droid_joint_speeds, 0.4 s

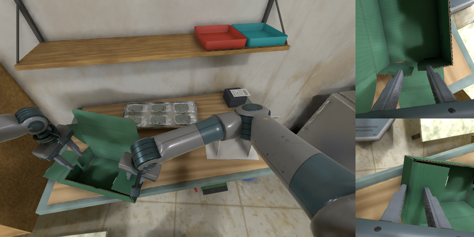R joints 69 4 -98 117 -128 78 -51, 397 168 928, 14 32 -94, 20 92 34, 37. L joints 74 75 -95 114 78 -71 -61, 477 446 923, 3 -4 -100, -97 22 -3, 51. Torso joints 813. Base. Head 0 46. Camera 134 1 1540, 69 0 -72, 0 -100 0

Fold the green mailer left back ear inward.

[0.01, -0.05, -0.01, -0.08, 0.07, 0.03, -0.03, 0.71, 0.00, 0.00, 0.00, 0.00, 0.00, 0.00, 0.00, 0.59, 0.000, 0.000, 0.000, 0.000, 0.00, 0.00]
